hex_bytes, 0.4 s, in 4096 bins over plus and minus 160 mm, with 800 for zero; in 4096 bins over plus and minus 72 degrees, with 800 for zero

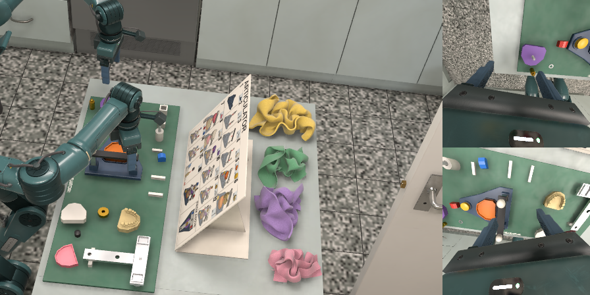R -107 1400 1196, 0 100 1, 34 1 -94, 82. L -184 1421 1538, 0 100 0, -20 0 -98, 90. Base. Camera 1543, 8 75 66, 99 -10 0

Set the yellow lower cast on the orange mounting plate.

76AB3D85E7FC7F999B4158008008008008008002FB800800800
